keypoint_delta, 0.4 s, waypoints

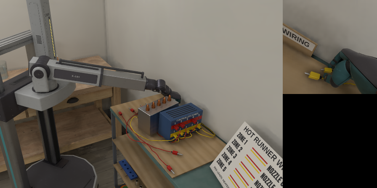R 240 1007 1689, 6 99 14, 91 -11 39, 7, tips 15 29 122, 15 66 123, 7 36 86, -8 31 78, -18 32 70. Base. Camera 1884, 1 48 88, 100 -1 0

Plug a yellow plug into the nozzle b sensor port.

R506502493472497509481501510t500499500i500500500m500500500r500500500l500500500 B500500500
